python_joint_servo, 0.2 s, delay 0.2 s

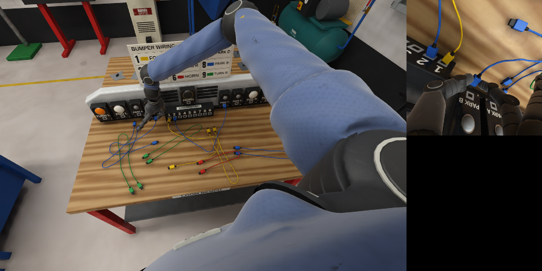R joints 89 26 -123 81 -47 -7 47, 916 -177 938, 25 3 -97, -15 99 -1, 63, tips 0 -13 174, 15 126 155, -15 19 178. Torso joints 947. Base. Head -30 53. Camera 124 -44 1755, 52 -31 -80, -51 -86 0
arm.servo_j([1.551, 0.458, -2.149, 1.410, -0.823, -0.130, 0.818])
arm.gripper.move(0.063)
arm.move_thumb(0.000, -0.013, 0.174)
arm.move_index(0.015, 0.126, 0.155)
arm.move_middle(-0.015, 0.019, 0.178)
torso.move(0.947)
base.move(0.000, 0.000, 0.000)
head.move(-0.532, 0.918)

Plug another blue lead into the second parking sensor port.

arm.servo_j([1.548, 0.448, -2.146, 1.392, -0.825, -0.122, 0.813])
arm.gripper.move(0.048)
arm.move_thumb(0.000, -0.007, 0.172)
arm.move_middle(-0.015, 0.009, 0.175)
